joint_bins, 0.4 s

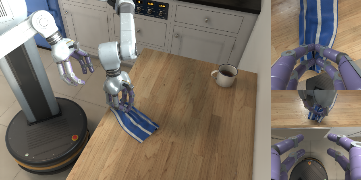R joints 61 5 -83 115 39 -90 147, 451 276 1052, 35 35 -87, 71 -70 0, 60, tips 22 -39 176, 22 40 176, -22 40 176, -22 -40 176. L joints 32 72 -38 101 -115 79 -46, 595 397 946, 21 9 -97, 37 -93 0, 0, tips 22 4 176, 22 -8 177, -22 -9 177, -22 10 177. Torso joints 716. Camera 1226 173 1757, -63 28 -73, 41 91 0

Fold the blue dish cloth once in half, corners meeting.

128 128 128 128 128 128 128 101 128 128 128 128 128 128 128 128 128 128 128 128 127 129 128 128 128 126 127 0 128 156 139 128 95 145 128 95 145 128 160 144 128
